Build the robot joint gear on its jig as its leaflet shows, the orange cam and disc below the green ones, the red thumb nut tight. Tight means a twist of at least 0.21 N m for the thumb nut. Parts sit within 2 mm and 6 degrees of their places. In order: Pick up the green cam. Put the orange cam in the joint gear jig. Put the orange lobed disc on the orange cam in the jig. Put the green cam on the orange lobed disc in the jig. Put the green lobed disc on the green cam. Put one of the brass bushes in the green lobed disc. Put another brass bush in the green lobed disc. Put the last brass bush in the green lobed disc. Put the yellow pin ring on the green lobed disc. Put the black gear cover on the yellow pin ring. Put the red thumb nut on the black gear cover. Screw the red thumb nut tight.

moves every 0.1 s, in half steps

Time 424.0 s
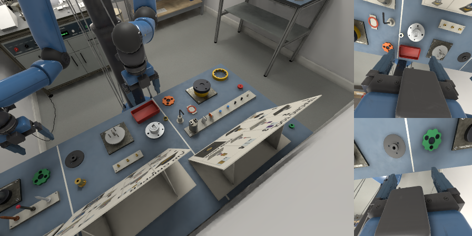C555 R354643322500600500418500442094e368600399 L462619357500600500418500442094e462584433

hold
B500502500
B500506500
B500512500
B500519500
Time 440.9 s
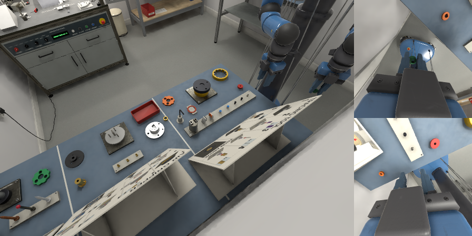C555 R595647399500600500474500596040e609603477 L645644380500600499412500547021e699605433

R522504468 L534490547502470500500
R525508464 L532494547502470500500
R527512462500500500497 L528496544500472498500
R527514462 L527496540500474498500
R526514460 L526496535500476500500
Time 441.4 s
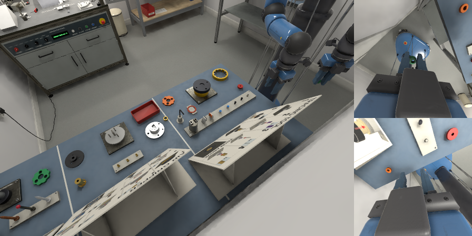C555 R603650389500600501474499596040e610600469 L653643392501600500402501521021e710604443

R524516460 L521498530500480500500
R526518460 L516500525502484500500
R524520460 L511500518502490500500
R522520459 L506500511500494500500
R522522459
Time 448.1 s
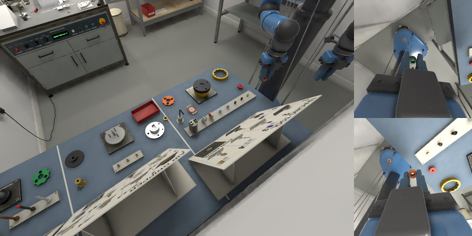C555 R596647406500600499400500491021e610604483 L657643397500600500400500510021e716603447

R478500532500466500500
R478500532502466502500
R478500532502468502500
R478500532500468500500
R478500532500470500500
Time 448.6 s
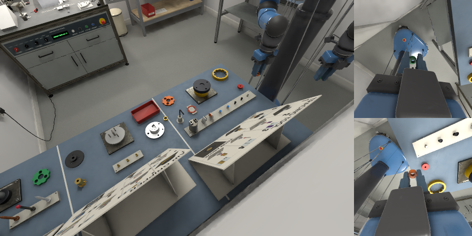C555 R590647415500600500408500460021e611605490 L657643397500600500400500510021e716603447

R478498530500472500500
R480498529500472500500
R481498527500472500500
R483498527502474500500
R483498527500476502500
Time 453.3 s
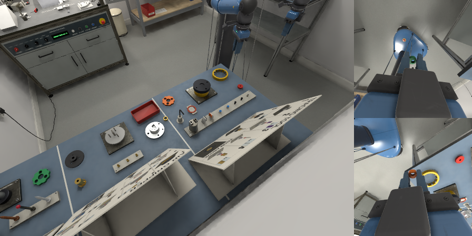C555 R575646463500600500520500402021e550605537 L652643497500600501425500433021e658603572

B473460552
B474461550
B474463548
B475465546
B477467544
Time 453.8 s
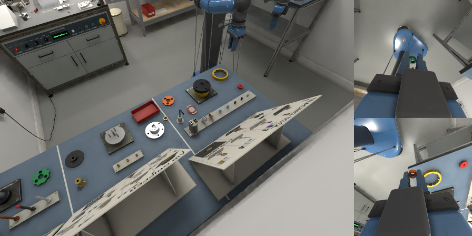C555 R570646469500600500537500407021e531605537 L641643516500600501438500422021e631603592

B479469541
B480471538
B481474535
B482476532
B484478528
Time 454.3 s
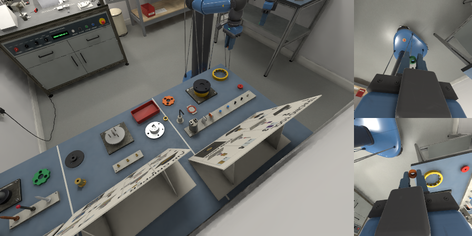C555 R566646473500600500551500414021e518605534 L629643530500600501451500413021e609603604

B487481524
B489485521
B490488518
B493490513
B495493509
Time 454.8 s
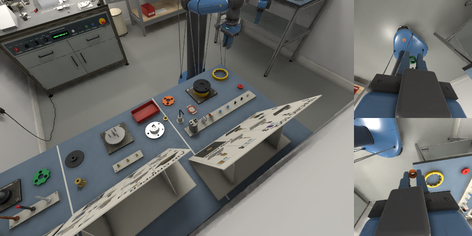C555 R564646475500600500557500418021e511605532 L622643536500600501457500410021e596603608

B497496505
hold
B501496500
B502491500
B503486500
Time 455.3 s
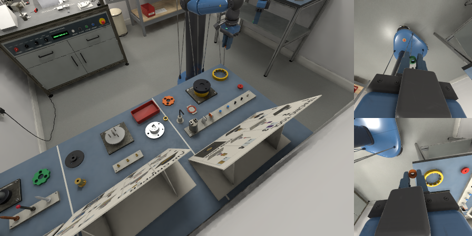C555 R563646473500600499557500418021e509605530 L621643535499600500457500410021e593603607

B503481499
B504475499
B505471500
B506467500
B506462499
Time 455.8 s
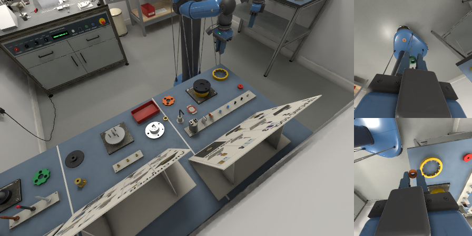C555 R550646462500600500557500418021e498605520 L609643523500600500457500410021e583603597

B507458499
B508455500
B509450500
B509447499
B509444499
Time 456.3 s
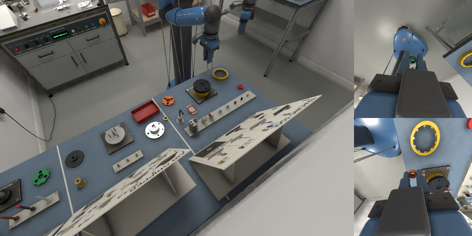C555 R530646442500600500557500418021e479605502 L589643504500600501457500410021e564603578

B510441499
B510439499
B511438499
B511436500
B511434500
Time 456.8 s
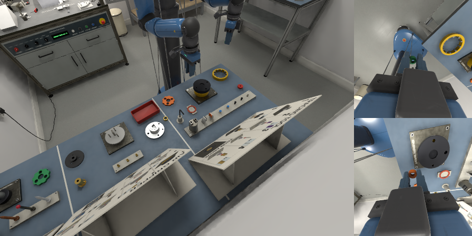C555 R505646417500600500557500418021e454605477 L564643479500600501457500410021e539603554

B511434499
B512433499
B511433499
B511434499
B511435499
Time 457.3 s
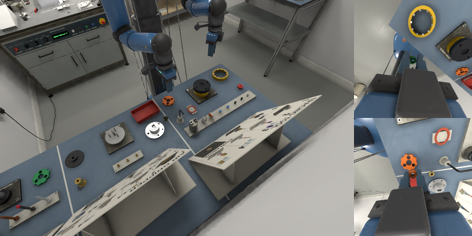C555 R480646394500600500556500417021e427605451 L539643455500600501456501410021e512603527

B511436499
B511438499
B511440500
B510442500
B509445499
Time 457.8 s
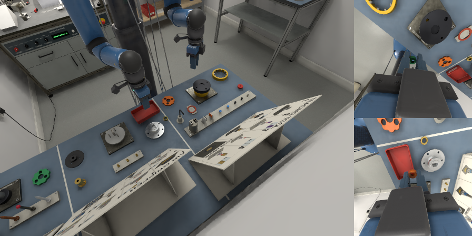C555 R452646367500600500556500417021e402605427 L511643428500600501456501410021e487603503

B509448499
B508451499
B507455499
B507459500
B507463500
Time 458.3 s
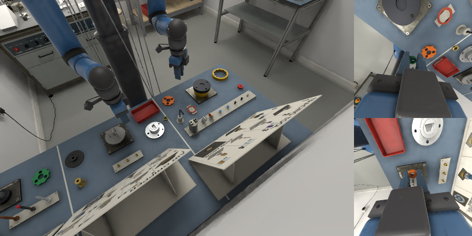C555 R433646349500600500556500417021e382605408 L492643410500600501456501410021e468603484

B506468500
B505473499
B504477499
B503482500
B502487500
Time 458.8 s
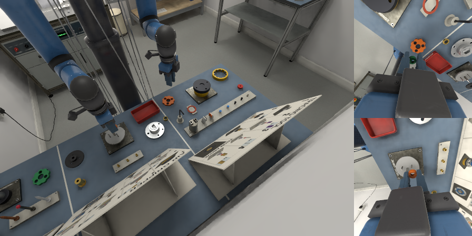C555 R423646340500600500556500417021e372605398 L483643400500600501456501410021e457603474

B501493500
hold
hold
hold
hold
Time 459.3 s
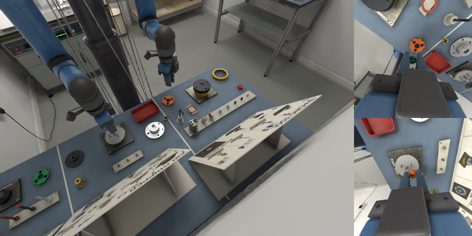C555 R423646339500600500556500417021e370605397 L482643400500600501456500410021e456603472

hold
hold
hold
hold
hold
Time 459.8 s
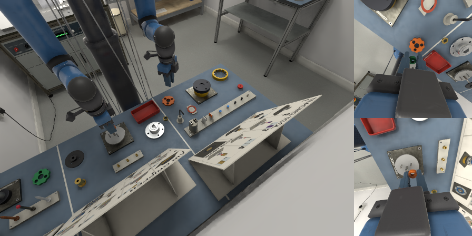C555 R423646339500600500556500417021e370605397 L482643400500600501456501410021e456603472

R497500504
R491502504
R487506504
R483508505
R482510507
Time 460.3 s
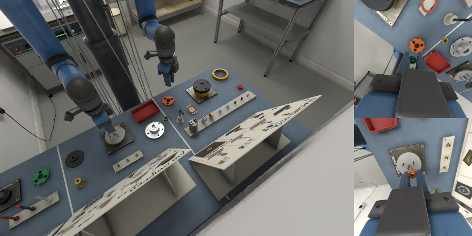C555 R420648340500600500556500417021e368605399 L482643400500600501456500410021e456603472

R485512505
R487514506
R489516504
R491518502
R493518503
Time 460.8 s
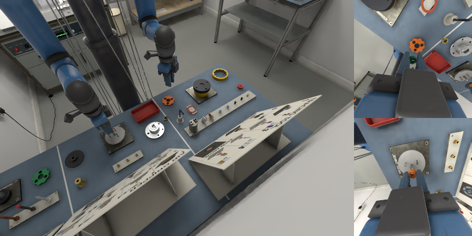C555 R417652341500600500556500417021e366604402 L482643400500600501456500410021e456603472

R498512502
R498508502
hold
R500500500
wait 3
R500500500500502500500
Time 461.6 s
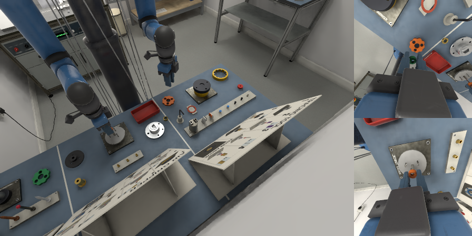C555 R416654342500600500556500417021e365604403 L482643400500600501456500410021e456603472

R502502500
R502506500
R500508500
R498508500
R498508500
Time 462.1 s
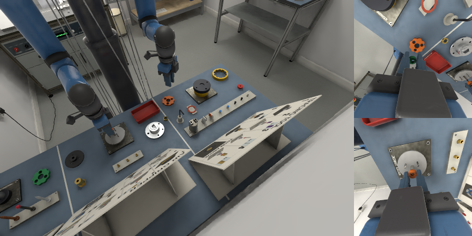C555 R416655342500600500555500416021e365604403 L482643400500600501456500410021e456603472

R500508500
R500508500
R500508500
R500508500
R500508502
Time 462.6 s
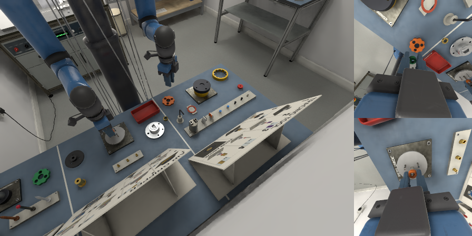C555 R416658342500600500555500416021e365604403 L482643400500600501456500410021e456603472

R500508502
R500508500
R500508500
R502508500
R502508500
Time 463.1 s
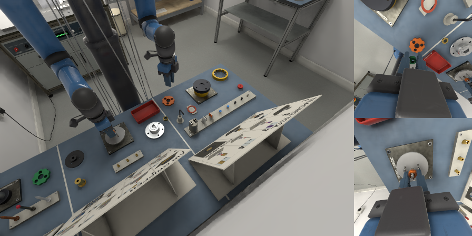C555 R416660342500600500555500416021e365604403 L482643400500600501456500410021e456603472

R502508500
R502508500
R502508500
R500510500
R500510500
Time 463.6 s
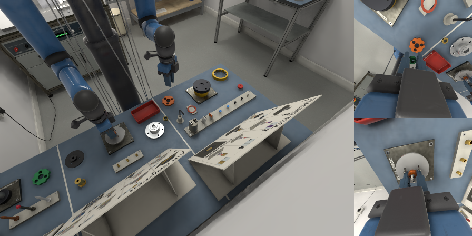C555 R416663342500600500555500416021e365604403 L482643400500600501456500410021e456603472

R500508500
R500506500
R502508500
R502508500
R502508500
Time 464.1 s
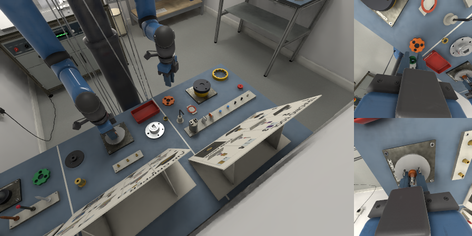C555 R416665342500600500555500416021e365604403 L482643400500600501456500410021e456603472

hold
R500500500
hold
hold
hold
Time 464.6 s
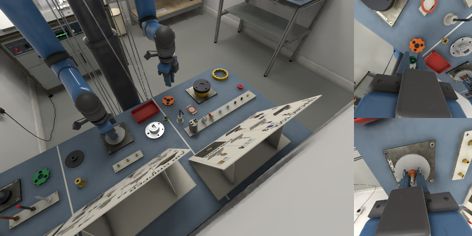C555 R416665342500600500555500416021e365604403 L482643400500600501456500410021e456603473

hold
hold
R500500500500500500514
R500500500500500500508
hold
hold
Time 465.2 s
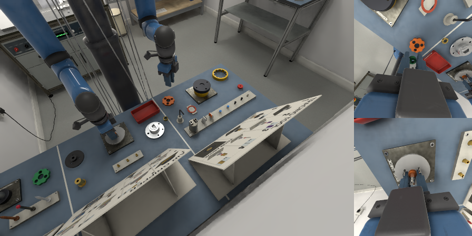C555 R416665342500600500555500416027e365604404 L482643400500600501456500410021e456603472

hold
hold
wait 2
R500496500 L509500504
R500492500 L519500508
R500488500 L534500513
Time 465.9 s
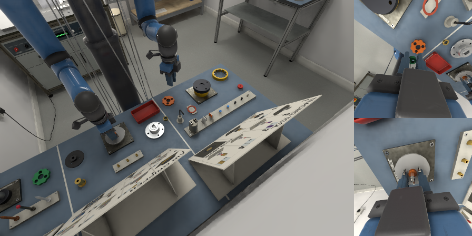C555 R416664342500600500555500416029e365604404 L485643401500600501456500410021e455603472

R502484500 L547500519
R502478500 L561500524
R500474502 L570500527
R500474500 L574498530
R498474500 L576498530
